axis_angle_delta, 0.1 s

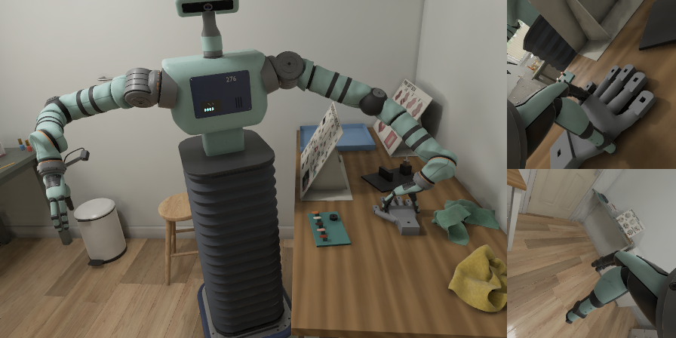R 285 -478 222, 0 0 -100, 100 0 0, 81, tips 13 -10 103, 18 89 104, 3 90 105. L 332 510 22, 0 0 -100, 51 86 0, 81, tips 13 11 103, 18 -90 104, 4 -89 105. Base. Camera 1165 -184 676, -88 21 -42, 27 96 -8

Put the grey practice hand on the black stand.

right position: 0.0 0.0 0.0; thumb: 0.0 0.0 0.0; index: 0.0 0.0 0.0; middle: 0.0 0.0 0.0
left position: 0.0 0.0 -0.1; rotation: 0.91 -0.39 -0.14 0.1; thumb: 0.0 -0.1 0.0; index: 0.0 0.1 0.1; middle: 0.0 0.5 0.0
base: 0.0 0.0 0.0
